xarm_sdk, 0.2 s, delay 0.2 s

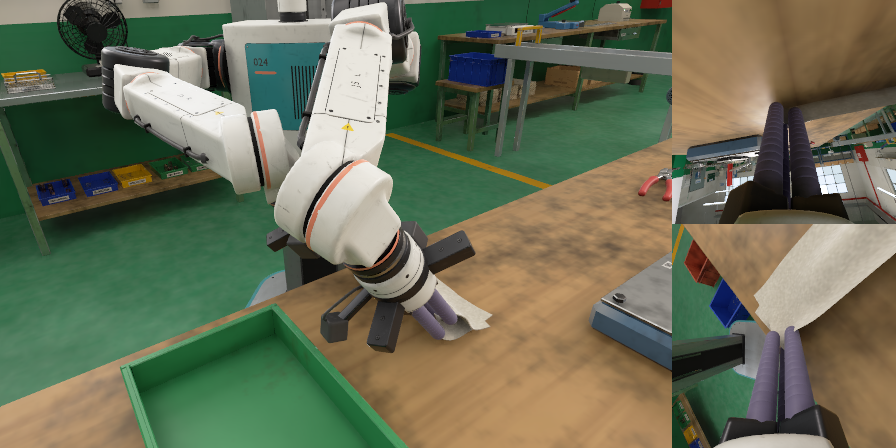R 589 233 845, -41 43 -81, 72 69 0, 9. L 709 346 845, -41 42 -81, -72 -70 0, 9. Camera 1143 314 1198, -87 -18 -46, -19 98 -3
right.set_servo_cartesian([589.4, 232.5, 845.3, -180.0, -36.0, 133.5])
right.set_gripper_position(68)
left.set_servo_cartesian([709.1, 345.7, 844.9, 179.7, 36.1, -46.1])
left.set_gripper_position(69)

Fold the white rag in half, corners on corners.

right.set_servo_cartesian([588.0, 228.9, 844.3, -179.8, -34.5, 133.4])
right.set_gripper_position(223)
left.set_servo_cartesian([712.4, 347.7, 844.7, 179.5, 34.6, -46.7])
left.set_gripper_position(224)
